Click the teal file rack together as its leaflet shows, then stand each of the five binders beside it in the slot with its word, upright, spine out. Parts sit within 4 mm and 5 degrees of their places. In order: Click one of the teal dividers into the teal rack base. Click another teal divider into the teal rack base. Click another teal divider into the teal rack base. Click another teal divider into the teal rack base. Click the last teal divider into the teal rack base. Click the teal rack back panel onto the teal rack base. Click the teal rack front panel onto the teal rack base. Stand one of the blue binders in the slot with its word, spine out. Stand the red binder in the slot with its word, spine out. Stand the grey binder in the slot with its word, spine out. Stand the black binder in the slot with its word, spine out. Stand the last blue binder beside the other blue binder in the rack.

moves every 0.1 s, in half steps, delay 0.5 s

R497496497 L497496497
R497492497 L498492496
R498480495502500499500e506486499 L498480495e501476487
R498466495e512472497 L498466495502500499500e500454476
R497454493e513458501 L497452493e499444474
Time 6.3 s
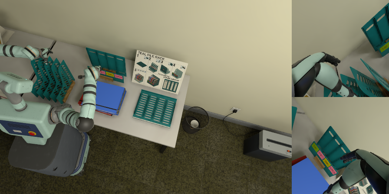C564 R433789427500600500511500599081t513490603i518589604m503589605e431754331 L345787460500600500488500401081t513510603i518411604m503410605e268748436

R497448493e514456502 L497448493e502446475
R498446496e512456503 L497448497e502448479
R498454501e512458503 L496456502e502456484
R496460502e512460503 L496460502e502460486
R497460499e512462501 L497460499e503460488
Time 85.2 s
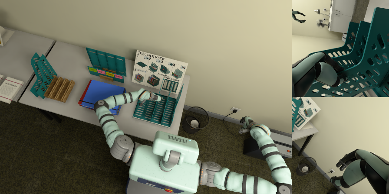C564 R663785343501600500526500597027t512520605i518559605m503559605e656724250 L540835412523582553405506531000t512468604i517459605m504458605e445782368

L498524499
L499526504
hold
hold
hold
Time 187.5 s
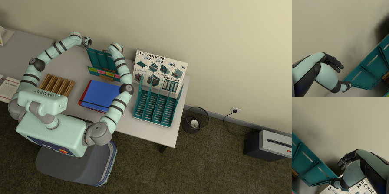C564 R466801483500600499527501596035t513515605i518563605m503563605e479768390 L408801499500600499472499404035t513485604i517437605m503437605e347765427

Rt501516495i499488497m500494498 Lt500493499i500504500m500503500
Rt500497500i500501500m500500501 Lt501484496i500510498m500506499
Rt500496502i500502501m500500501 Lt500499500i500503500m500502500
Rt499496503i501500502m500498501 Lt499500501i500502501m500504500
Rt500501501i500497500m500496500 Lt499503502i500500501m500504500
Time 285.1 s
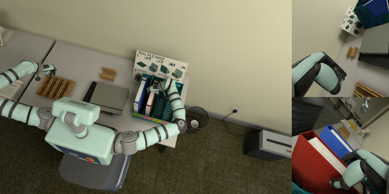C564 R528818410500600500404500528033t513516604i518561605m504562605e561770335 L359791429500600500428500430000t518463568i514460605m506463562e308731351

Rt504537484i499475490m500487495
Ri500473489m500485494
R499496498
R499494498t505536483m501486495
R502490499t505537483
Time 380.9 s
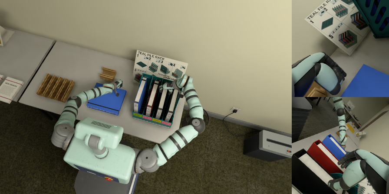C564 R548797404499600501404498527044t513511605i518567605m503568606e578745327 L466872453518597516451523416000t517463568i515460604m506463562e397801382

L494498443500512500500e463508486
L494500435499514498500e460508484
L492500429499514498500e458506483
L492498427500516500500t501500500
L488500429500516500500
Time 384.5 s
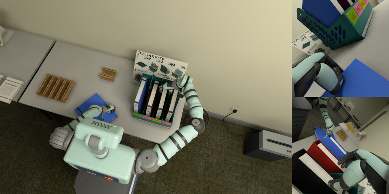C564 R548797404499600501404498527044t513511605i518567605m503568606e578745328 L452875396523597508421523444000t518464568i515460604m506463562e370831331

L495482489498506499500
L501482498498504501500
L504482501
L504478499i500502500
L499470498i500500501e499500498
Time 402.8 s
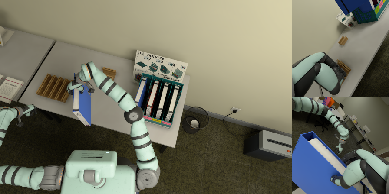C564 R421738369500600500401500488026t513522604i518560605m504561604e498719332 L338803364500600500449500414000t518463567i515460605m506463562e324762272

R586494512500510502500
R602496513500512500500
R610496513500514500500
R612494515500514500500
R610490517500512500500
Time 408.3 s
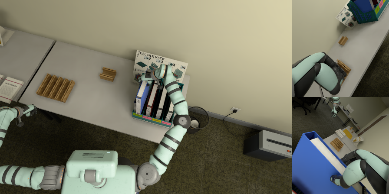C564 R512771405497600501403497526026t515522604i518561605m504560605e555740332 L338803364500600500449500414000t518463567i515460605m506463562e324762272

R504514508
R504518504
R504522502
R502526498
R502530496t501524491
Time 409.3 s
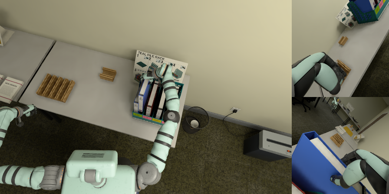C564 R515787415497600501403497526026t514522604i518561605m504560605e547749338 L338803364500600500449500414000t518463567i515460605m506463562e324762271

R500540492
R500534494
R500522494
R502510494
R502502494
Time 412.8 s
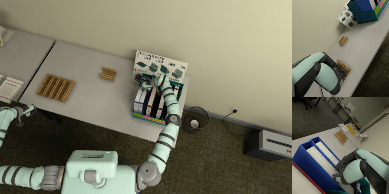C564 R514809413496600502403496525008t513528605i518549606m503548605e551760337 L338803363500600500449500414000t518463567i515460605m506463562e324762272

R498486498t502517493i499490496m501495497
R492474500500502498500t501505498i500499500m500504501
R486464502500502496500t500480503i501522503m499525504
R484464504498502496500t500461502i501537502m500541502
R484474504498502496500t500459499i500539499m500538499
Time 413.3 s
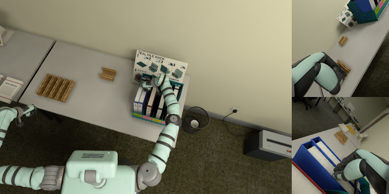C564 R514809413496600502403496525000t513533605i518542605m503542605e551760337 L338803363500600500449500414000t518463567i515460605m506463562e324762272

R490484502i499528497
Rm500510498
hold
hold
Rt500499500
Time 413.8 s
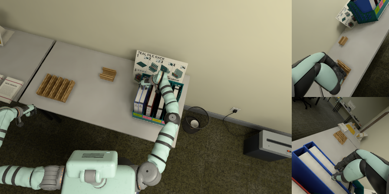C564 R511802414499600501404499527045t512511607i519566609m503571608e547755339 L338803363500600500449500414000t518463567i515460605m506463562e324762272

hold
R500498494
R496500478
R492504454
R486514430500502500500
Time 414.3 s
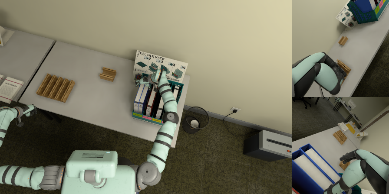C564 R510801415500600501404500527081t512493604i518586605m503586606e547755339 L338803363500600500449500414000t518463567i515460605m506463562e324762272

R482526412
R484534426
R492542454
R498542480
R500536494
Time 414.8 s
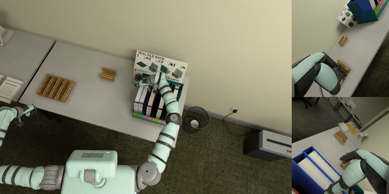C564 R508803408501600501404500527081t512492604i518586605m503587606e557754334 L338803364501600500449500414000t518463567i515460605m506463562e324762272

R502528498
R502518496
R502508496
hold
hold
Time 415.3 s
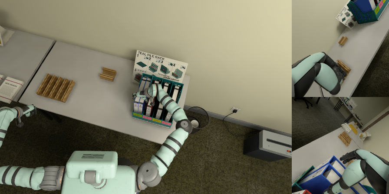C564 R505813395500600501404500528081t512492604i518586605m503587606e565758329 L338803363500600500449500414000t518463567i515460605m506463562e324762272

Rt500503500i500499500m500499499
Rt500507500m500496499
Rm500495500
Rt500506500m500494500
Rt500506500m500494500
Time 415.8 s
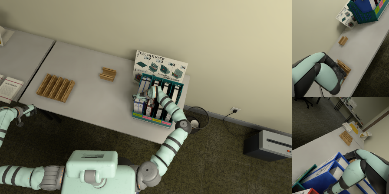C564 R505817395500600501404500528081t512492604i518587605m503586606e564759329 L338803363500600500449500414000t518463567i515460605m506463562e324762272

Rt500506500m500495500
Rt500506500m500499500
Rt500506500
Rt500506500i500495501m500497500
Rt501514500i499489502m500493500
Rt501524497i499483502m500489499
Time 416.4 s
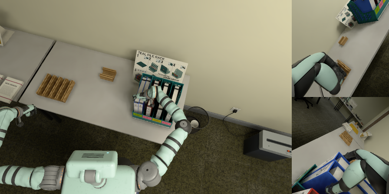C564 R505817395500600501404500528068t513502604i518586605m503579605e564759329 L338803363500600500449500414000t518463567i515460605m506463562e324762272

Rt502528496i499483502m500488500
Rt502530495i500486501m500487499
hold
hold
hold
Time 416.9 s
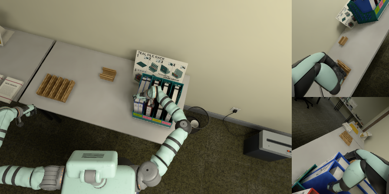C564 R505817395500600501404500527061t513506604i518581606m503578605e564759329 L338803363500600500449500414000t518463567i515460605m506463562e324762272

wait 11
Ri500488501
hold
Rt501530495
Rt501530494
hold
hold
hold
hold
hold
hold
hold
hold
Ri500488501
hold
hold
hold
hold
hold
hold
hold
Ri500489501
hold
hold
hold
hold
hold
hold
hold
hold
hold
R502496498
R502492500498500502500
R502490504
R504488504
R504488504498500500500t501530495
R504488502
R502490500500500502500
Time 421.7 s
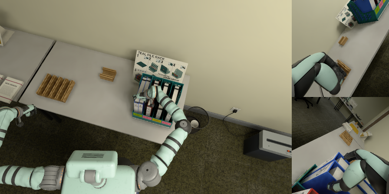C564 R505817395500600500404500528059t513506604i518578606m503577605e564759329 L338803363500600500449500414000t518463567i515460605m506463562e324762272

R500492500
hold
hold
hold
hold
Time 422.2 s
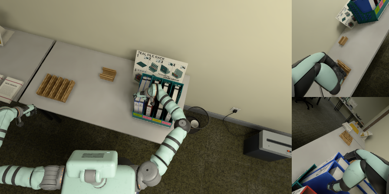C564 R506816397500600498404501528059t512506605i518578606m503577605e563759330 L338803364500600500449500414000t518463567i515460605m506463562e324762272

R502492496
R502494494m501488499
R502494494500498500500
hold
hold
R502492494
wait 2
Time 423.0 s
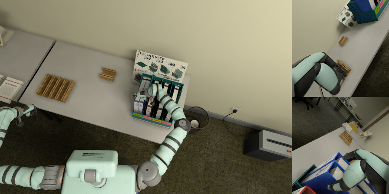C564 R506816397500600498404501527059t512506605i518578606m504577605e563759330 L338803364500600500449500414000t518463567i515460605m506463562e324762272

hold
R500492496
R498494494502498502500
R498494492
R500494492502500500500t502530495m500488499
R500496492502500500500
R498496490
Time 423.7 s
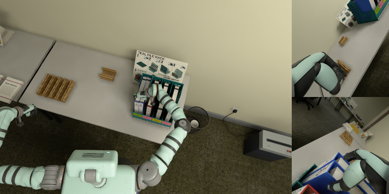C564 R506816396500600498404501527059t512506605i518578606m504577605e563759330 L338803364500600500449500414000t518463567i515460605m506463562e324762271

R500498492502500500500
hold
R502498496
Rt501523497i499492501m500491500
R500498498t500508500i500497500m500497500
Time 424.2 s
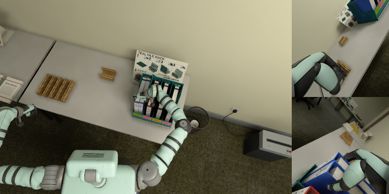C564 R506817395501600499404501527059t513506605i518578606m503577605e564759329 L338803364500600500449500414000t518463567i515460605m506463562e324762271

Rt500499500i500501500m500501500
Rt500499500m500501500
Rt500499500i500502501m500502500
Rt500499500i500502500m500503500
Rt500494500i500505499m500506500
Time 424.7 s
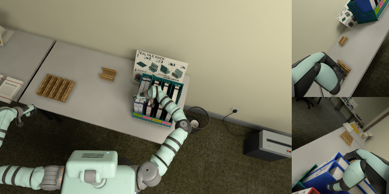C564 R505817395501600500404501527060t513506605i518579606m503578606e564759329 L338803363500600500449500414000t518463567i515460605m506463562e324762272

Rt500487499i500506499m500508500
Rt500489499i500507498m500505500
Rt500495500i500505498m500501500
Rt500501500
R502488498i500501500
R502478498
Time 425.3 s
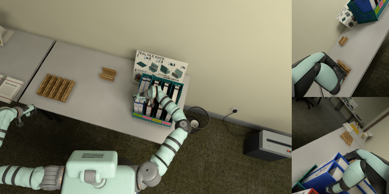C564 R505817395501600500404501527076t513497605i518586605m503585606e564759329 L338803363500600500449500414000t518463567i515460605m506463562e324762272

R502464498
R504452498i499500500
R502440498i500499500
R500438498
R500448498i500498501
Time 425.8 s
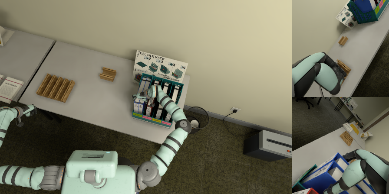C564 R505815395501600500404501527081t513493604i518589604m503586606e564758329 L338803363500600500449500414000t518463567i515460605m506463562e324762272

R502462498i500498501
R502480498i500497501
hold
hold
hold
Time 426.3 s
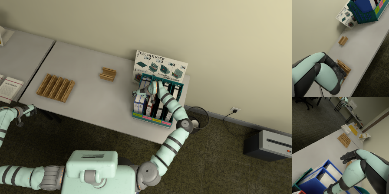C564 R505801395501600500404501527081t513493604i518589604m503586606e565751328 L338803363500600500449500414000t518463567i515460605m506463562e324762272

hold
R498490482t500498500i500502500m500502500
R494482464t500496499i500504499m500504500
R488470442
R484462428
R486466436
R490474454500498502500
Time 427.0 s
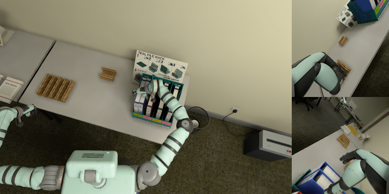C564 R505799395501600500404501527080t513493604i518586605m503586606e565749328 L338803363500600500449500414000t518463567i515460605m506463562e324762272

R494486476
hold
hold
hold
Li500499500
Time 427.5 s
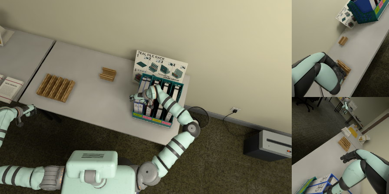C564 R501791380501600501404501527081t512490603i518589604m503590606e572744320 L338803363501600500449500414000t518463567i515460605m506463562e324762272

R502496496 Lt500500506i499492502m499500503
Lt498507525i499476504m499497518
Lt496528536i501466503m498478537
Lt496543529i503461498m498456538
Lt497538513i504474496m499456523
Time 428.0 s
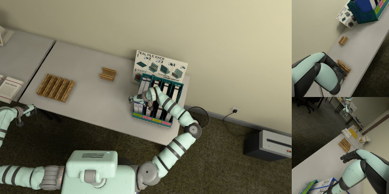C564 R501791378500600500403500526081t512490603i518589604m503590606e572744320 L338803364500600500449500414000t518463567i515460605m506463562e324762272

Lt499524500i503485496m500471506
Lt500511497i501494498m501485499
Lm500491499
Lt500503499m500494500
Lt500501500
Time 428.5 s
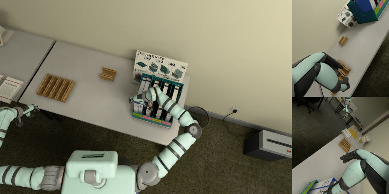C564 R501790378500600500403500526081t512490603i518589604m503590606e572744320 L338803363500600500449500414037t514485603i515426608m503445599e324762272

hold
hold
hold
hold
hold
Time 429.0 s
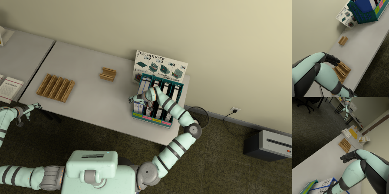C564 R501790378500600500403500526081t512490603i518589604m503590606e572744320 L338803363500600500449500414081t513510603i518411604m503411605e324762272

hold
hold
hold
hold
hold
